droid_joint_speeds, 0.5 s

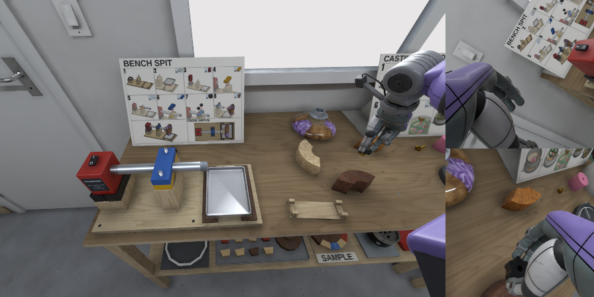R joints 64 95 -48 98 74 -84 87, 359 -549 115, -15 31 -94, 11 -94 -33, 25, tips 15 28 124, 23 69 125, 6 69 125, -10 43 56. L joints 56 84 -19 116 84 -47 -17, 516 329 253, 41 9 -91, -71 66 -26, 53, tips 15 -13 124, 21 -81 126, 4 -81 125, -12 -81 122. Torso joints 428. Base. Head -22 45. Camera 163 -30 492, 65 -26 -71, -37 -93 0

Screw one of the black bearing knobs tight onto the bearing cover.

[0.19, -0.34, 0.08, 0.05, 0.32, -0.07, -0.67, 0.89, -0.001, 0.008, -0.004, -0.001, -0.006, -0.002, 0.001, -0.006, -0.002, 0.000, 0.000, 0.000, 0.00, 0.00, 0.00, 0.00, 0.00, 0.00, 0.00, 0.44, 0.000, 0.000, 0.000, 0.000, 0.000, 0.000, 0.000, 0.000, 0.000, 0.000, 0.000, 0.000, 0.001, 0.000, 0.000, 0.000, 0.00, 0.00]
